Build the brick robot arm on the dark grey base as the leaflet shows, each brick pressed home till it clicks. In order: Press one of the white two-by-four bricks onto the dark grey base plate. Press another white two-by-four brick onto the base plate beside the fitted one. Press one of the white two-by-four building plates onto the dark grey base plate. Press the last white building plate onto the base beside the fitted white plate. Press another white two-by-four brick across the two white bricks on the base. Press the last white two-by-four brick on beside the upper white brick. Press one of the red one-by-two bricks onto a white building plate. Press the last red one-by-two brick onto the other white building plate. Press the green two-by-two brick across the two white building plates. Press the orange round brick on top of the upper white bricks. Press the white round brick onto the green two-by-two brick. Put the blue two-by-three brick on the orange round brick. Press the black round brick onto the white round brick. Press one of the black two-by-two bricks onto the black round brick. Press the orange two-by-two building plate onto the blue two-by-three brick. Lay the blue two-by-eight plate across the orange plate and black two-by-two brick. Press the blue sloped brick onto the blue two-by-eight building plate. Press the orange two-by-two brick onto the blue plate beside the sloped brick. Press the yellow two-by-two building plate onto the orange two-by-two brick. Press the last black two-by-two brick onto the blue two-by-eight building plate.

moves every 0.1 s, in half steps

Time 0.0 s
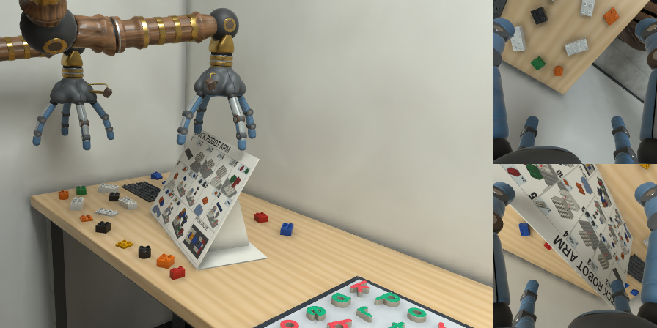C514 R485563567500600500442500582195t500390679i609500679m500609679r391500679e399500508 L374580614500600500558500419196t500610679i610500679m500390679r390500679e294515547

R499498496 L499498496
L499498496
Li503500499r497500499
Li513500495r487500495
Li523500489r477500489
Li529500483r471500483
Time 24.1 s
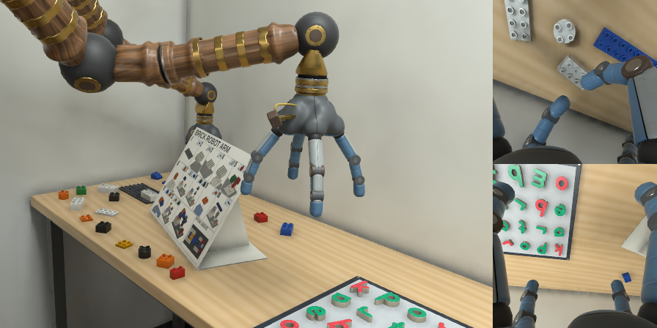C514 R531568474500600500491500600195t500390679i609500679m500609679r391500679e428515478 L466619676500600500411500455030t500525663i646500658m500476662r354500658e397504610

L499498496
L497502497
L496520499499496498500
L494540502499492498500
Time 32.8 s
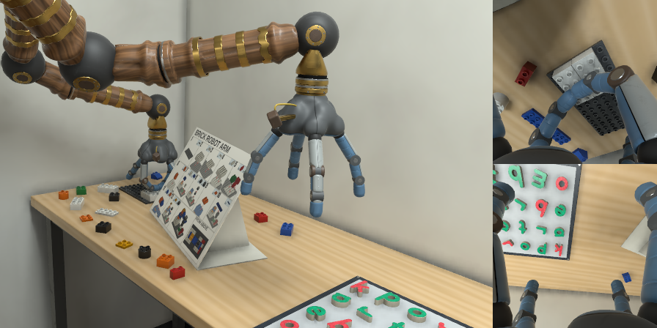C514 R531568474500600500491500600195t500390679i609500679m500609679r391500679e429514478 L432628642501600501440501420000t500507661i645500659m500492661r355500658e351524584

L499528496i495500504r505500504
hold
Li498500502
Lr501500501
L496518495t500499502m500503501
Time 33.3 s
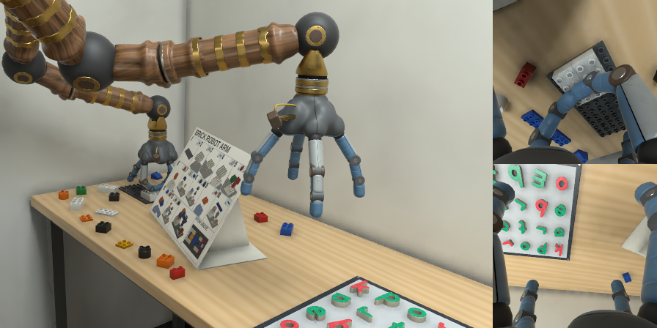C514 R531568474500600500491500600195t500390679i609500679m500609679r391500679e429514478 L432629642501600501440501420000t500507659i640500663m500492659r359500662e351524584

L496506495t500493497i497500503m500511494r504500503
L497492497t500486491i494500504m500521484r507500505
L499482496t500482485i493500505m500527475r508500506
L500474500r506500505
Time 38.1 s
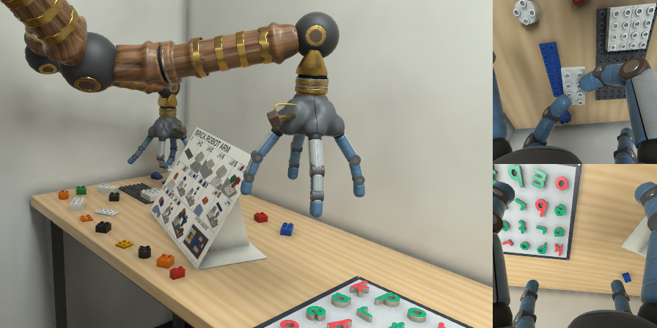C514 R532568474500600500491500600195t500390679i609500679m500609679r391500679e429514478 L433613666500600501486501401025t500522663i638500664m500477663r365500666e361518596

L389508481500490500500
L394522471
L410542467
L429558468
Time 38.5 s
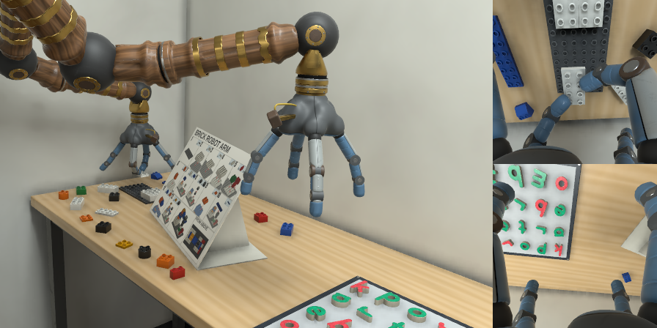C514 R531568474500600500491500600195t500390679i609500679m500609679r391500679e429514478 L411620660501600501489501401025t500522663i638500664m500477663r365500666e345521584

L456558477
L480546487
L494524493
hold
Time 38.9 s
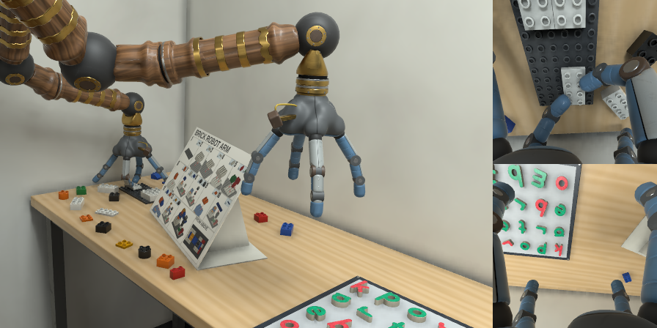C514 R532568474500600500491500600195t500390679i609500679m500609679r391500679e429514478 L407629658500600500489500401025t500522663i638500664m500477663r365500666e345525580

hold
hold
L499504498
L499510498
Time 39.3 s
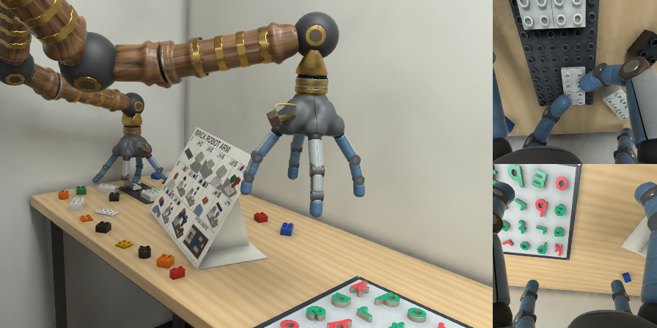C514 R531568474500600500491500600195t500390679i609500679m500609679r391500679e429514478 L407630658500600500489500401025t500522663i638500664m500477663r365500666e345525580

L499506498
L498500499
hold
L497500497
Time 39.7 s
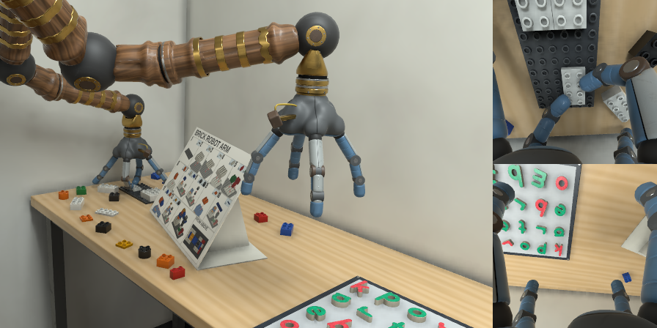C514 R532568474500600500491500600195t500390679i609500679m500609679r391500679e429514478 L407631658500600500489500401025t500522663i638500664m500477663r365500666e345525580

L499506496
L499512498
L499518498
L498524499
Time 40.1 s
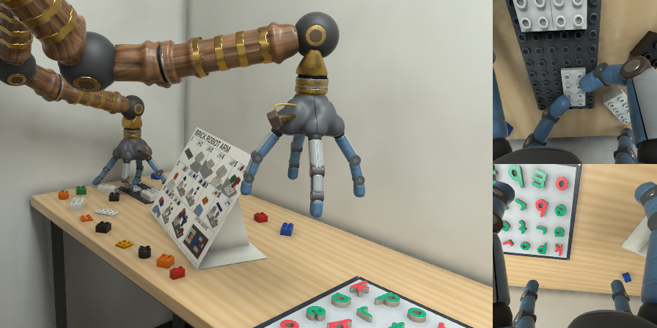C514 R531568474500600500491500600195t500390679i609500679m500609679r391500679e429514478 L407632658500600501489501401026t500522661i638500664m500477661r365500666e346525580

L498524499
hold
hold
L499504496t500495500i501500499m500506499
L499492496t500497500m500504499
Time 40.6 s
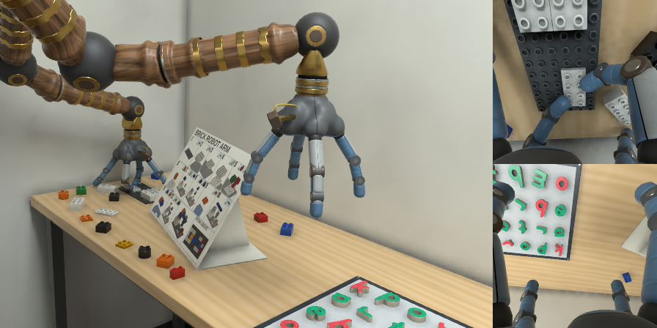C514 R532568474500600500491500600195t500390679i609500679m500609679r391500679e429514478 L407632658500600501488501401026t500522662i638500664m500477661r365500666e347525580

L498490499t500499499m500502499r499500499
L498488499t500501498i500500501m500500498r499500500
L499480496t500502499m500499499
L498470494t500499499m500501499r498500499
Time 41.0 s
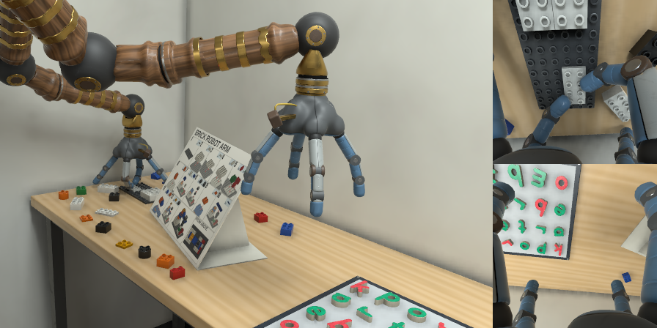C514 R532568474500600500491500600195t500390679i609500679m500609679r391500679e429514479 L407630658500600500489500401027t500523661i639500664m500477661r365500667e345525580

L499454496t500503501i502500498m500497501r495500496
L496436495498502501500t500506501i505500496m500494501r493500495
L496416478498512501500m500494502
L494406456500526500500t500504501r494500495
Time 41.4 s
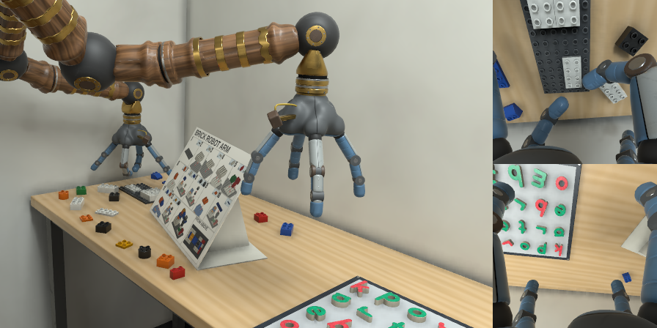C514 R532568474500600500491500600195t500390679i609500679m500609679r391500679e429514478 L407616656500600501485500401036t500528662i641500662m500472662r360500663e339521579

L489424424500538500500i505500496m500498501r495500495
L486450396498548501500i504500496
L486480381496552499500r498500498
L485504380496552501500r497500497
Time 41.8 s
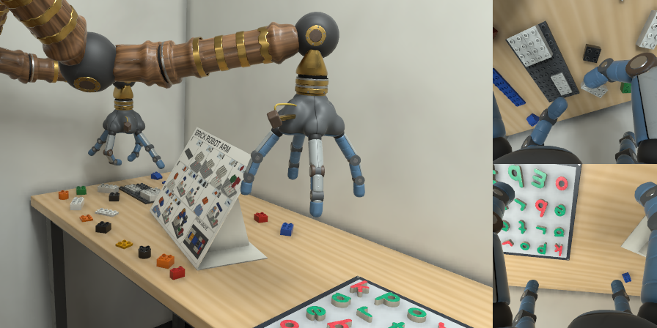C514 R531568474500600500491500600195t500390679i609500679m500609679r391500679e429514478 L404605636500600502452501412040t500530663i645500658m500471663r359500662e324517570

L485524380496552501500r497500497e456496448
L484538384496552501500r495500496e468510436
L487550392498550499500r497500497
L489556401498544499500
